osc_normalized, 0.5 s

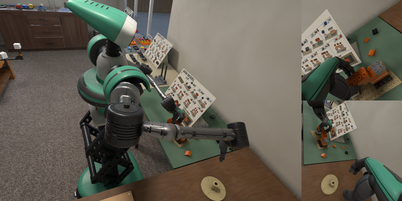R 307 -546 331, 8 -12 -99, 78 63 -1, 50, tips 15 14 124, 24 79 125, 6 79 125, -10 40 66, -21 40 59. L 383 -159 107, 0 0 -100, -99 -17 0, 25, tips 16 -25 124, 24 -65 124, 7 -65 124, -10 -43 56, -22 -42 51. Base. Camera -190 -782 884, 40 69 -60, 90 -42 11

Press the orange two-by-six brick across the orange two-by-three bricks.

[0.000, 0.000, 0.000, 0.000, 0.000, 0.000, -0.04, 0.000, 0.000, 0.000, 0.000, 0.000, 0.000, 0.000, 0.000, 0.000, 0.000, 0.000, 0.000, 0.000, 0.000, 0.000, 0.000, 0.000, 0.000, 0.000, 0.000, 0.000, 0.33, -0.017, 0.219, 0.070, 0.010, -0.104, 0.028, 0.009, -0.115, 0.043, 0.000, 0.000, 0.000, 0.000, 0.000, 0.000, 0.000, 0.000, 0.000]
